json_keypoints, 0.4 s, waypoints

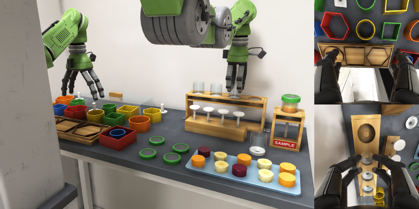R 637 -247 151, 0 0 -100, -100 1 0, 24, tips 19 -18 147, 18 21 146, -18 21 146, -18 -19 146. L 394 263 138, 0 0 -100, 0 -100 0, 126, tips 18 74 147, 18 -74 147, -18 -74 147, -18 74 147. Base. Camera -295 -391 387, 85 43 -31, 44 -90 -2
{"right": {"points": [637.4, -247.0, 271.2, 659.1, -247.1, 151.1, 615.5, -246.7, 151.2], "thumb": [18.8, -18.4, 146.6], "index": [18.4, 21.2, 146.1], "middle": [-18.4, 21.2, 145.9], "ring": [-18.4, -19.2, 146.3]}, "left": {"points": [394.2, 262.6, 257.5, 394.0, 189.6, 137.5, 394.0, 335.7, 137.5], "thumb": [18.4, 74.0, 146.6], "index": [18.4, -74.1, 146.5], "middle": [-18.4, -74.1, 146.5], "ring": [-18.4, 74.1, 146.5]}, "base": [0.0, 0.0, 0.000]}

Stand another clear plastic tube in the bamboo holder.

{"right": {"points": [637.9, -246.7, 268.2, 656.0, -246.7, 148.2, 619.5, -246.4, 148.3], "thumb": [18.8, -17.4, 146.0], "index": [18.4, 19.7, 145.5], "middle": [-18.4, 19.8, 145.4], "ring": [-18.4, -17.7, 145.7]}, "left": {"points": [394.1, 262.6, 257.6, 393.9, 189.6, 137.5, 393.9, 335.7, 137.6]}, "base": [0.1, 0.0, 0.000]}
